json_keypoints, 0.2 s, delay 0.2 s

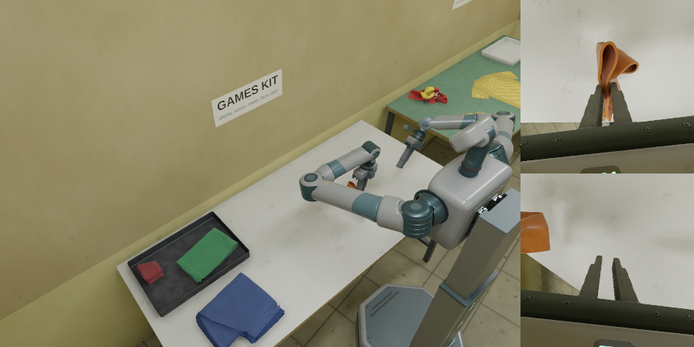R 497 -326 146, -1 59 -81, 2 -81 -59, 20. L 467 33 206, -1 10 -99, 7 -99 -10, 15. Base. Camera -322 1138 1625, 60 -40 -70, -60 -80 -6
{"right": {"points": [498.8, -397.4, 243.1, 497.1, -310.1, 158.3, 497.8, -342.5, 134.5]}, "left": {"points": [468.4, 20.8, 325.5, 468.6, 15.9, 204.4, 466.3, 50.6, 208.0]}, "base": [0.0, 0.0, 0.000]}

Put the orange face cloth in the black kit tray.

{"right": {"points": [498.7, -397.1, 243.3, 497.0, -309.9, 158.6, 497.6, -342.3, 134.7]}, "left": {"points": [468.1, 21.2, 325.7, 468.2, 18.4, 204.8, 466.2, 48.6, 207.9]}, "base": [-0.7, 124.0, 0.002]}
